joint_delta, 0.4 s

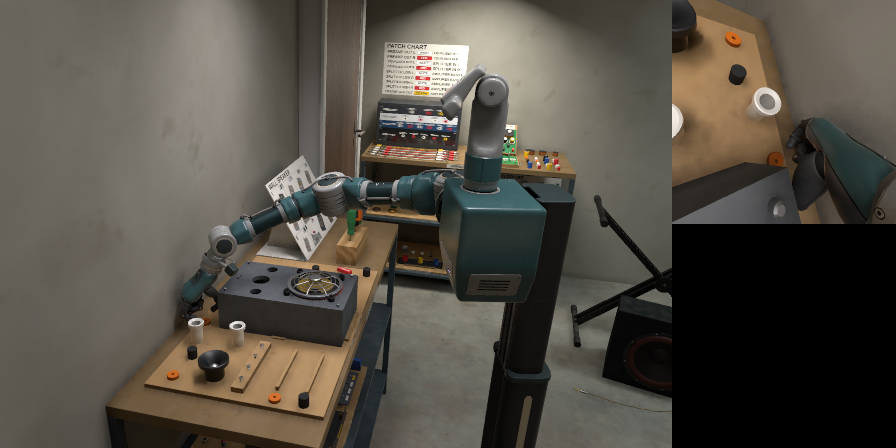R joints 80 32 -104 50 97 -44 -13, 703 -221 32, -14 -17 -98, 85 48 -21, 24, tips 16 20 106, 17 74 108, 6 44 74, -10 40 66, -22 39 60. Torso joints 768. Base. Camera 363 1077 836, -1 -93 -37, -100 0 2

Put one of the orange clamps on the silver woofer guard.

R501500496503491503511501t500500500i500500499m500500500r500500500l500500500 B500500500
